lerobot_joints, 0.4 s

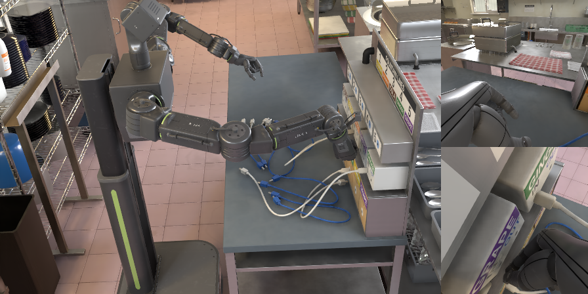R joints 81 26 -73 48 79 -66 123, 739 -176 198, 42 74 -52, 12 -62 -78, 0, tips 12 35 105, 14 44 106, 5 37 63, -8 33 55, -18 33 50. L joints 36 107 -53 135 37 -33 123, 446 355 228, 42 -50 -76, -77 -64 0, 17, tips 13 -19 104, 13 -60 105, 5 -37 62, -8 -34 56, -18 -33 50. Torso joints 723. Base. Camera 410 -1585 1178, -6 83 -55, 100 2 -9
{"right_j1.pos": 80.5, "right_j2.pos": 25.9, "right_j3.pos": -73.5, "right_j4.pos": 48.0, "right_j5.pos": 79.2, "right_j6.pos": -65.8, "right_j7.pos": 122.9, "right_grip.pos": 0, "right_thumb_x.pos": 12.4, "right_thumb_y.pos": 34.8, "right_thumb_z.pos": 105.0, "right_index_x.pos": 14.2, "right_index_y.pos": 44.2, "right_index_z.pos": 105.8, "right_middle_x.pos": 4.9, "right_middle_y.pos": 36.7, "right_middle_z.pos": 62.6, "right_ring_x.pos": -7.9, "right_ring_y.pos": 33.4, "right_ring_z.pos": 55.0, "right_little_x.pos": -17.9, "right_little_y.pos": 32.7, "right_little_z.pos": 49.8, "left_j1.pos": 36.1, "left_j2.pos": 107.0, "left_j3.pos": -52.7, "left_j4.pos": 134.8, "left_j5.pos": 37.3, "left_j6.pos": -32.7, "left_j7.pos": 122.6, "left_grip.pos": 21, "left_thumb_x.pos": 12.8, "left_thumb_y.pos": -18.6, "left_thumb_z.pos": 104.4, "left_index_x.pos": 12.9, "left_index_y.pos": -59.9, "left_index_z.pos": 105.4, "left_middle_x.pos": 5.4, "left_middle_y.pos": -36.8, "left_middle_z.pos": 62.0, "left_ring_x.pos": -8.3, "left_ring_y.pos": -34.3, "left_ring_z.pos": 56.1, "left_little_x.pos": -17.8, "left_little_y.pos": -32.8, "left_little_z.pos": 50.2, "t1.pos": 722.6, "forward.pos": 0.0, "left.pos": 0.0, "turn_left.pos": 0.0}

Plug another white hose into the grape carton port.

{"right_j1.pos": 77.4, "right_j2.pos": 38.6, "right_j3.pos": -74.0, "right_j4.pos": 73.0, "right_j5.pos": 76.1, "right_j6.pos": -66.1, "right_j7.pos": 134.0, "right_grip.pos": 0, "right_thumb_x.pos": 13.2, "right_thumb_y.pos": 32.4, "right_thumb_z.pos": 104.3, "right_index_x.pos": 13.8, "right_index_y.pos": 46.9, "right_index_z.pos": 105.4, "right_middle_x.pos": 4.9, "right_middle_y.pos": 36.8, "right_middle_z.pos": 62.8, "right_ring_x.pos": -7.9, "right_ring_y.pos": 33.4, "right_ring_z.pos": 55.1, "right_little_x.pos": -17.6, "right_little_y.pos": 32.7, "right_little_z.pos": 49.7, "left_j1.pos": 36.2, "left_j2.pos": 106.9, "left_j3.pos": -53.1, "left_j4.pos": 134.8, "left_j5.pos": 36.7, "left_j6.pos": -32.7, "left_j7.pos": 123.0, "left_grip.pos": 21, "left_thumb_x.pos": 12.7, "left_thumb_y.pos": -18.8, "left_thumb_z.pos": 104.3, "left_index_x.pos": 12.7, "left_index_y.pos": -59.0, "left_index_z.pos": 105.4, "left_middle_x.pos": 5.3, "left_middle_y.pos": -36.9, "left_middle_z.pos": 61.9, "left_ring_x.pos": -8.3, "left_ring_y.pos": -34.2, "left_ring_z.pos": 56.2, "left_little_x.pos": -17.7, "left_little_y.pos": -32.8, "left_little_z.pos": 51.0, "t1.pos": 724.4, "forward.pos": 0.0, "left.pos": 0.1, "turn_left.pos": 0.0}
